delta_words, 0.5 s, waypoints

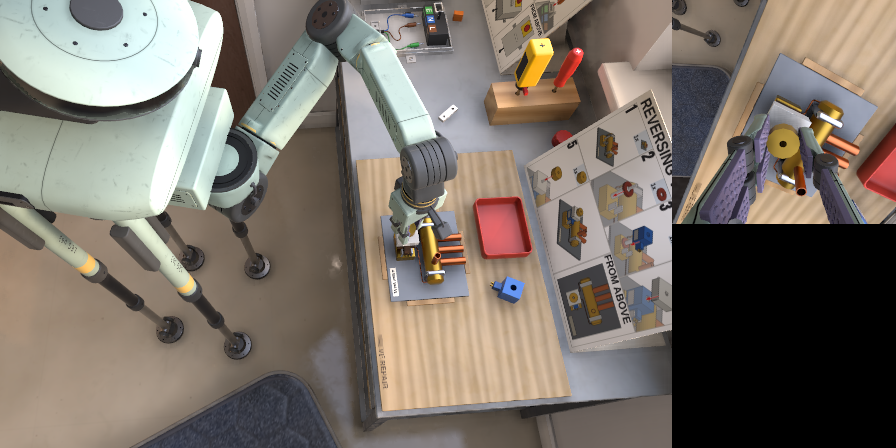R 143 942 406, 1 100 1, 85 -1 52, 27. Base. Camera 1053, 0 92 40, 100 0 0

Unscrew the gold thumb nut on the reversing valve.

R down 3 close 25 B500500500
